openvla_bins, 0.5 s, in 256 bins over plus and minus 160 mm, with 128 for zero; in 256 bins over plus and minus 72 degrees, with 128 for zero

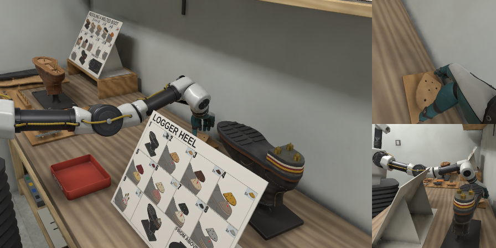R 47 40 1308, -3 89 45, 28 -42 86, 96, tips 16 -13 123, 21 103 125, 3 107 125, -13 107 122, -28 104 102. Base. Camera 658, 4 -90 -44

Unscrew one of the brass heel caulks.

115 112 113 126 156 142 255 128 128 128 128 128 128 128 128 128 128 128 128 128 128 128 128 128 128
